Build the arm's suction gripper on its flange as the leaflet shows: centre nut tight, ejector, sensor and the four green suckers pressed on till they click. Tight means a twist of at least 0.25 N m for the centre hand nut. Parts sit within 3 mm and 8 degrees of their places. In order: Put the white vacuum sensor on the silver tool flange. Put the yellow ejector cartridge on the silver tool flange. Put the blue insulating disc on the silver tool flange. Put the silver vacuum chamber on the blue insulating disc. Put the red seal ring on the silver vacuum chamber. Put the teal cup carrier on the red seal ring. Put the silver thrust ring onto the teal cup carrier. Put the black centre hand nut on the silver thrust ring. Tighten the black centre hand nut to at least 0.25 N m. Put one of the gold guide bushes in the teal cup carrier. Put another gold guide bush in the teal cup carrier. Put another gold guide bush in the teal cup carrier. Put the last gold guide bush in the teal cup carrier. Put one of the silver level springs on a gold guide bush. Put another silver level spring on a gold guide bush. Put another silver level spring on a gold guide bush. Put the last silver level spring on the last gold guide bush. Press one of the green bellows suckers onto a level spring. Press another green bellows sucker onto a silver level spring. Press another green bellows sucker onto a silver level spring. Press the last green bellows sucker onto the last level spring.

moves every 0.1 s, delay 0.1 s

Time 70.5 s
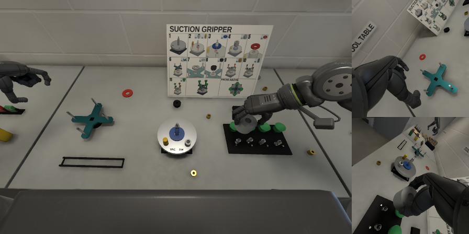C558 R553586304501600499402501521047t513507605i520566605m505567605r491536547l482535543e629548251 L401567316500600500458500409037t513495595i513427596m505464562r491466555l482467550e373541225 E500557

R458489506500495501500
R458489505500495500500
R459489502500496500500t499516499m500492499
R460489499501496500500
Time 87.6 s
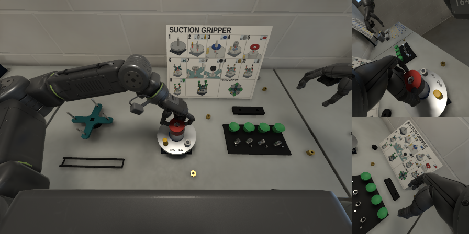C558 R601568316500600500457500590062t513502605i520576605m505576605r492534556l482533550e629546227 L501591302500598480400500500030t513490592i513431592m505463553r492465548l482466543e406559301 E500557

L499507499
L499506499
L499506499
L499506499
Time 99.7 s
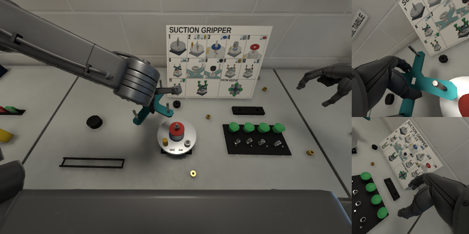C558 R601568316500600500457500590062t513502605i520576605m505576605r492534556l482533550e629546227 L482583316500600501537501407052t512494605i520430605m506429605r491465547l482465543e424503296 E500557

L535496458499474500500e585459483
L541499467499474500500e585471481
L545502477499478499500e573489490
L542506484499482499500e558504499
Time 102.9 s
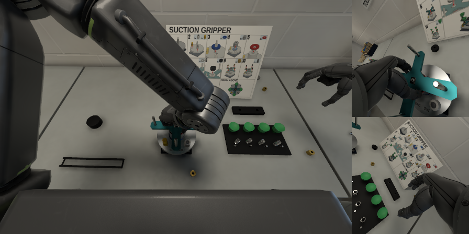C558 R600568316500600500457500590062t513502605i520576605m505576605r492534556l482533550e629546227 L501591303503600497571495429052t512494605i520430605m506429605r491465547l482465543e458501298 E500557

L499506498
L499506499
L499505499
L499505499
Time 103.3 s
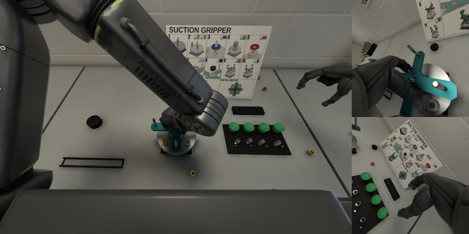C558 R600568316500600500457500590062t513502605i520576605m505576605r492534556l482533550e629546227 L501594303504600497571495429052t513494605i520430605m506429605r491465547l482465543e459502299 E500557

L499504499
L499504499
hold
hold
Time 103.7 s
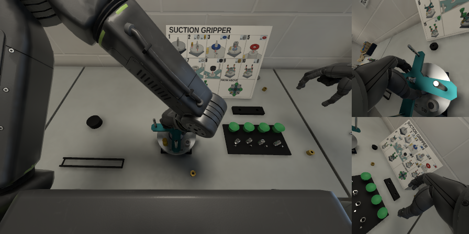C558 R600568316500600500457500590062t513502605i520576605m505576605r492534556l482533550e629546227 L501595303503600497571495429052t512494605i520430605m506429605r491465547l482465543e459503299 E500557

hold
L499499499
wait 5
Lt500490500i500505500m499504500
Lt500501500i500501500m500501500
Li500499500m500499500
L499500498t500501500i500498500m500498500
Lt500501500i500498500m500497500
Lt500502500i500497500m500497500
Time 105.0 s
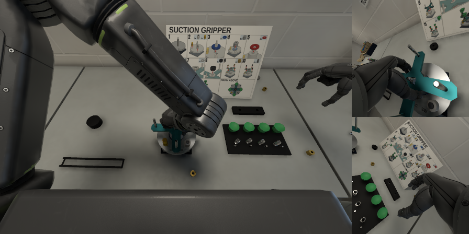C558 R600568316500600500457500590062t513502605i520576605m505576605r492534556l482533550e629546227 L501595303503600497571495429056t512496605i519428605m506427605r491465547l482465543e459503299 E500557

Lt500504500i500494500m500495500r500501502l500500501
Lt500502500i500495500r500501505l500502505
Li500497500m499498500
Ll500501502
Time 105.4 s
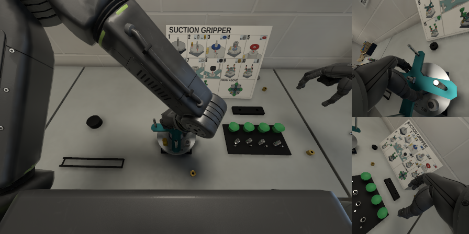C558 R600568316500600500457500590062t513502605i520576605m505576605r492534556l482533550e629546227 L501595303503600497571495429064t512499605i520422605m506422605r491466551l482467546e459503299 E500557

L499493499r500500502l500500501
L499483499l501500501
L498468499r500500502l501501502e488478484
L497452500500501500500l501500501e486462468
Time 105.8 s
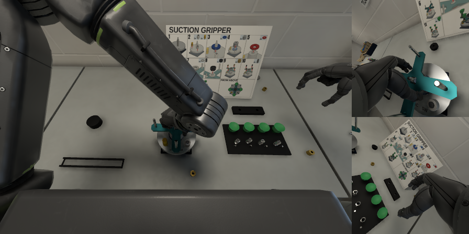C558 R600568316500600500457500590062t513502605i520576605m505576605r492534556l482533550e629546227 L501592303503600497571495429064t512499605i520422605m505422605r491466553l482467548e457500297 E500557

L488448500500504500500r500500502l500500501e479451455
L471454502500510500500l500500501e466452449
L457468507500516500500l500500501e450466459
L449480515501520500500e437484473
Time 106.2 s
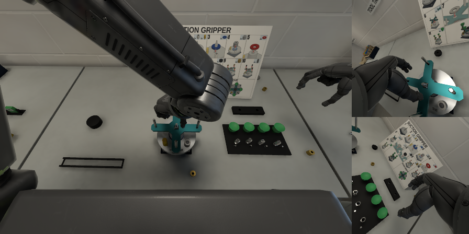C558 R600568316500600500457500590062t513502605i520576605m505576605r492534556l482533550e629546227 L495577304503600497566495425064t512499605i520422605m505422605r491466555l482468550e447485283 E500557

L447489526501522500500e431500486
L449493537501522500500
L453495539501521501500e430521496
L457496533501518501500e437524495
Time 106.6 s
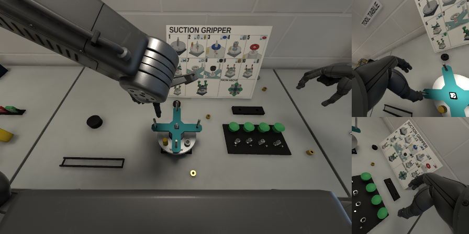C558 R601568316500600500457500590062t513502605i520576605m505576605r492534556l482533550e629546227 L480573312503600496546495411064t512499605i520422605m505422605r491466555l482467550e424487279 E500557

L460497526502515501500
L462498522502513501500
L462498519502512501500e451527487
L459498515501511500500e447535484
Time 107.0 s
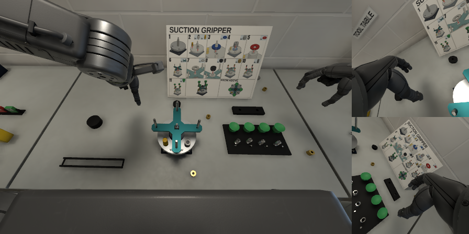C558 R601568316500600500457500590062t513502605i520576605m505576605r492534556l482533550e629546227 L467572322502600497530496405064t512499605i520422605m505422605r491466556l482467550e407495276 E500557

L456498511501511500500e444543481
L454498509501511500500e445548477
L454498505501512501500e449551473
L455498500501512501500e454553468
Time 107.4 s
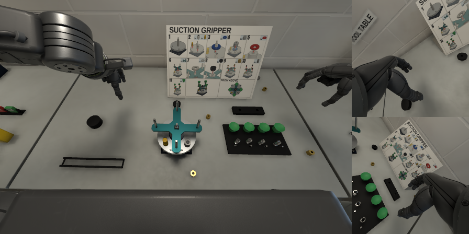C558 R601568316500600500457500590062t513502605i520576605m505576605r492534556l482533550e630546227 L453571326502600497517497402064t512499605i520422605m505422605r491466556l482467550e388510268 E500557

L456498496501512501500e459556465
L457498494501511500500e465557463
L453498488501513500500e469565457
L446497479501517500500e473576447
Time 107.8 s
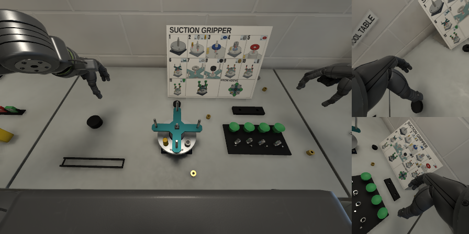C558 R601568316500600500457500590062t513502605i520576605m505576605r492534556l482533550e630546227 L439570325502600498503498400064t512499605i520422605m505422605r491466556l482467550e376528256 E500557

L442496470501521501500
L444496465501522501500
L445496471501523501500e499552449
L443496484500522501500e502530462
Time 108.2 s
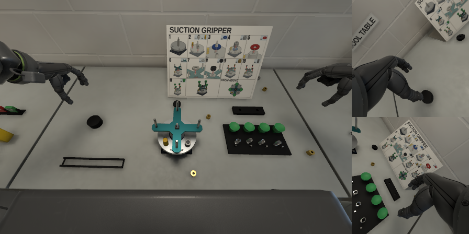C558 R601568316500600500457500590062t513502605i520576605m505576605r492534556l482533550e630546227 L422569316501600499481499402064t512499605i520422605m505422605r491466556l482467550e372553238 E500557

L443495496500519501500e502510474
L449495502500515501500e501500485
L462496503501511501500e500496490
hold
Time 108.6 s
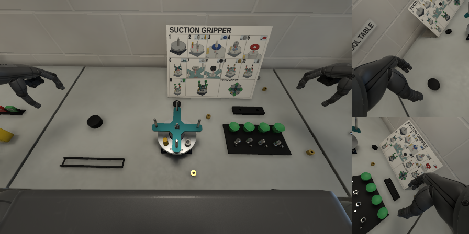C558 R601568316500600500457500590062t513502605i520576605m505576605r492534556l482533550e630546227 L404568315501600499461500408064t512499605i520422605m505422605r491466556l482467550e372555230 E500557

hold
hold
hold
hold
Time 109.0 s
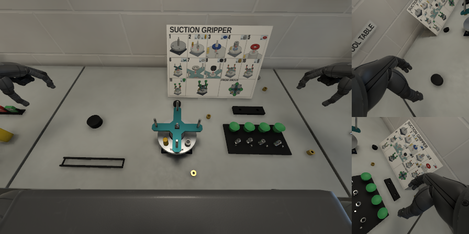C558 R601568316500600500457500590062t513502605i520576605m505576605r492534556l482533550e630546227 L401567315500600500458500409064t512499605i520422605m505422605r491466556l482467550e372554230 E500557

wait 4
L501499499
hold
hold
hold
B500499500
B500493500
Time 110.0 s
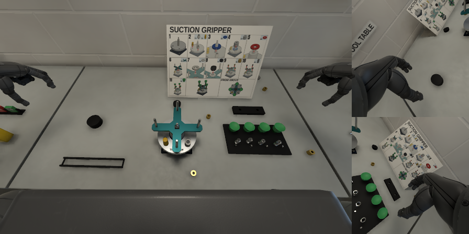C558 R601568316500600500457500590062t513502605i520576605m505576605r492534556l482533550e630546227 L401567315500600500458500409064t512499605i520422605m505422605r491466556l482467550e372554230 E500557

B500481500
B499468499
B499457498
B499448498
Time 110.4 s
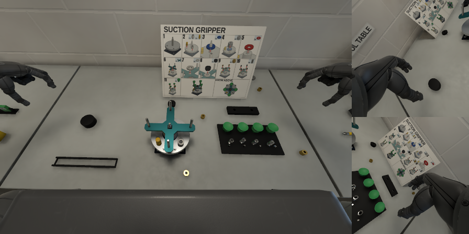C558 R602567316500600500457500590062t513502605i520576605m505576605r492534556l482533550e631546227 L402567315500600500458500409064t512499605i520422605m505422605r491466556l482467550e373554230 E500557

L502499499 B499443499
B499441499
B499443499
B499449499
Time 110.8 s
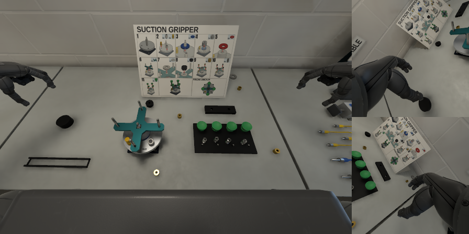C558 R601568316500600500457500590062t513502605i520576605m505576605r492534556l482533550e629546227 L401567315500600500458500409064t512499605i520422605m505422605r491466556l482467550e372554230 E500557

B500457499
B500467499
B500480499
hold
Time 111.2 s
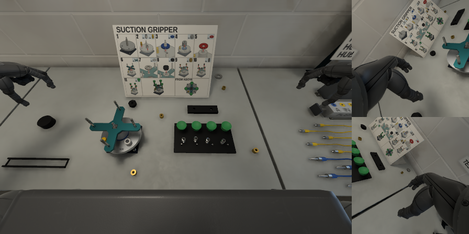C558 R600568316499600500457500590062t513502605i520576605m505576605r492534556l482533550e628546227 L400567315500600500458500409064t512499605i520422605m505422605r491466556l482467550e370554230 E500557

hold
hold
hold
hold
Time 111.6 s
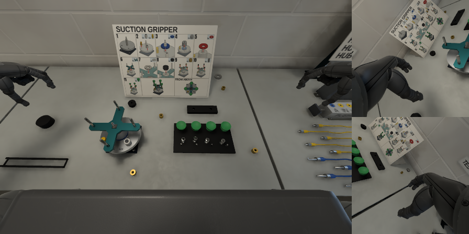C558 R601567316500600500457500590062t513502605i520576605m505576605r492534556l482533550e631546227 L401567315500600500458500409064t512499605i520422605m505422605r491466556l482467550e373554230 E500557

hold
hold
hold
hold
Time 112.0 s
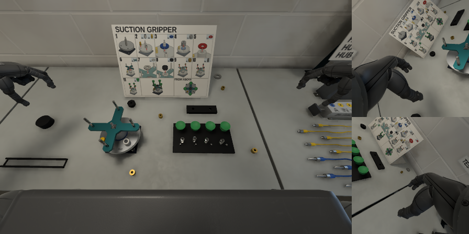C558 R601568316500600500457500590062t513502605i520576605m505576605r492534556l482533550e630546227 L401567315500600500458500409064t512499605i520422605m505422605r491466556l482467550e372554230 E500557

Rt500499500i499502500m500499500
Rt500496500i497505500m499485496
Rt500492500i495509500m499468482
Rt500490499i494510499m500465467
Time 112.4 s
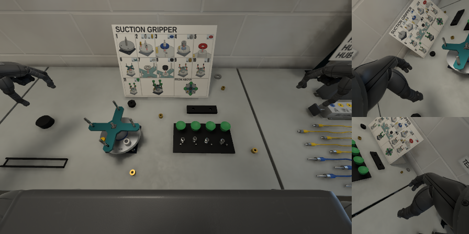C558 R601568316500600500457500590061t512498605i518582605m505560600r492534556l482533550e630546227 L401567315500600500458500409064t512499605i520422605m505422605r491466556l482467550e372554230 E500557

Rt500492498i495507498m500476464
Rt500495499
hold
Rm500500496
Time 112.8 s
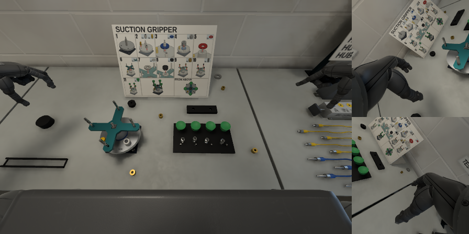C558 R601568316500600500457500590059t512490603i513586605m505536564r492534556l482533550e630546227 L401567315500600500458500409064t512499605i520422605m505422605r491466556l482467550e372554230 E500557

hold
R499501501t500508501i500497500
R495506510t500511499i500492496
R489512522t500514494i500489491
R482520536500499500500t500513488i500492489
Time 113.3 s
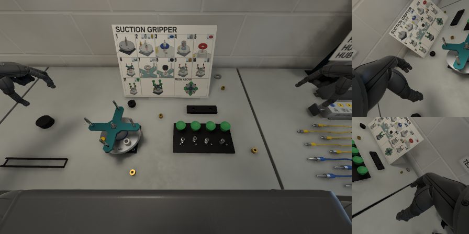C558 R599569319500600500457500590043t513501602i513575603m505537562r492534556l482533550e630546230 L401567315500600500458500409064t512499605i520422605m505422605r491466556l482467550e372554230 E500557

R477526547t500509491i500495492
R473529553500498500500t500508499i500493499m501500499r500500499
R472531555t500499498i500499498m501500500r500501500
R472531555501498500500t500502498i500499500r500500499
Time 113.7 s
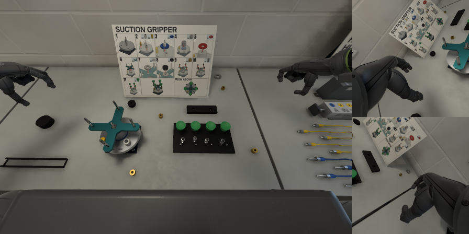C558 R592578335500600499456501590030t513511596i513568596m505537562r492534555l482533550e630546247 L401567315500600500458500409064t512499605i520422605m505422605r491466556l482467550e372554230 E500557

R472531555t501510496i502490497m500500498r500500498l500500499
R471532555501498499500t500498499i500501497m499500500r500499500l500499500
R471532556t500499499i500501499r500500501e479510559
R471532557501498500500t500498498i499502498m500500501e475508558
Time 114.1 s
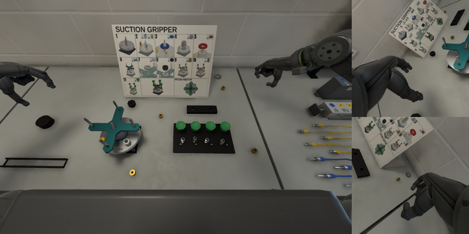C558 R583588353500600499454501589028t513512592i513567593m505537562r492533555l482533549e625549266 L401567315500600500458500409064t512499605i520422605m505422605r491466556l482467550e372554230 E500557

R472531556t500497498i500502498e471509556
R472531556501498499500i500502498
R472531556
R472531556
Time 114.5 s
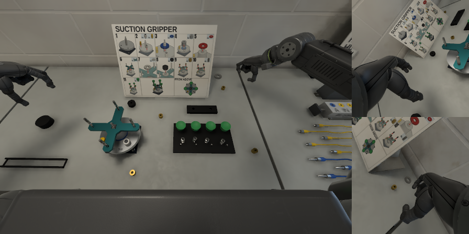C558 R574598371500600498452502588031t513509591i513569591m505537562r492534556l482532550e615552284 L401567315500600500458500409064t512499605i520422605m505422605r491466556l482467550e372554230 E500557

R472531556501499500500
R472531556501498500500
R473530553
R477528544
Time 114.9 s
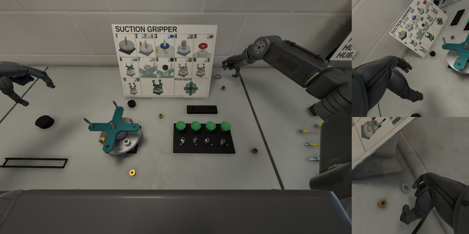C558 R565609390500600498450502587032t513509591i513569591m505537562r492534556l482532550e597558300 L401567315500600500458500409064t512499605i520422605m505422605r491466556l482467550e372554229 E500557

R482526533
R490520519
R496514509
R499508502
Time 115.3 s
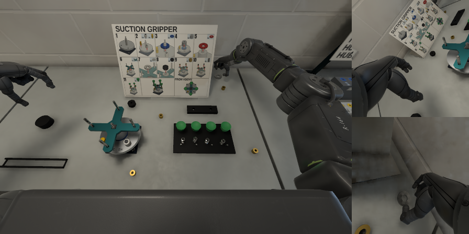C558 R561616398500600498450502587032t513509591i513569591m505537562r492534556l482532550e584562307 L401567315500600500458500409064t512499605i520422605m505422605r491466556l482467550e372554229 E500557

R500505500
hold
hold
hold
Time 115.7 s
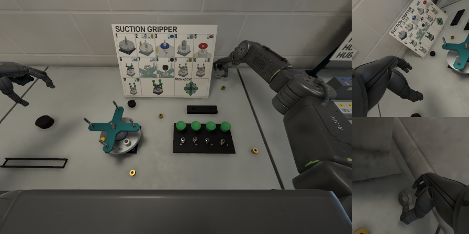C558 R560617399501600499450501587032t513509591i513569591m505537562r492534556l482532550e583563307 L401567315500600500458500409064t512499605i520422605m505422605r491466556l482467550e372554229 E500557

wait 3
R502499498
hold
R502499498
hold
R501499498
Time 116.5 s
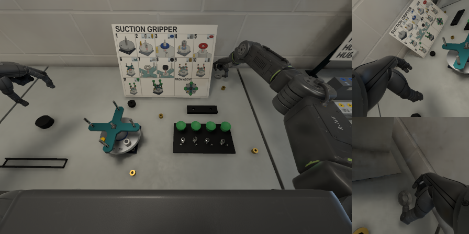C558 R561617399501600499450501587032t513509591i513569591m505537562r492534556l482532550e583563307 L401567315500600500458500409064t512499605i520422605m505422605r491466556l482467550e372554229 E500557

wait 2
R500506499500499500500
R500513499
R500517499
R500516498
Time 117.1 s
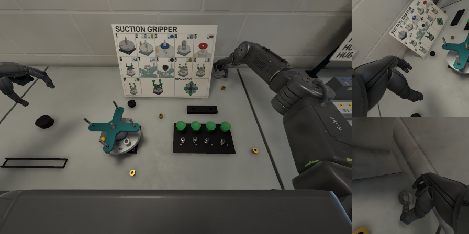C558 R561620399501600499450502586032t513509591i513569591m505537562r492534556l482532550e582564307 L401567315500600500458500409064t512499605i520422605m505422605r491466556l482467550e372554229 E500557

R500510498501500500500
hold
hold
hold
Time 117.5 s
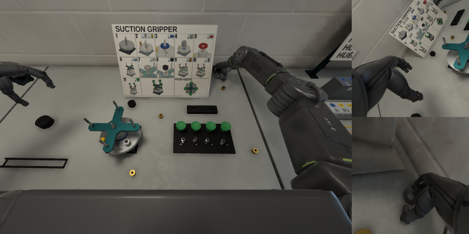C558 R560623398501600499449501586032t513509591i513570591m505537562r492534556l482532550e581566307 L401567315500600500458500409064t512499605i520422605m505422605r491466556l482467550e372554229 E500557

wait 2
Rt500503500i500497501
Rt500505500i500495501
R501501499
Rt501505500i501495500
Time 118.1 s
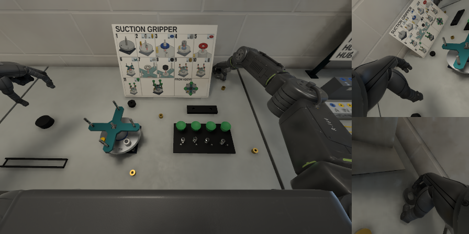C558 R560623399501600499450501586026t513513591i513566591m505537562r492534556l482532550e581566307 L401567315500600500458500409064t512499605i520422605m505422605r491466556l482467550e372554229 E500557

R501502499i501495500
Rt500499500i500497500
Rt500500499
R501498498t500504499i501496499m500500498r500500498l501501498
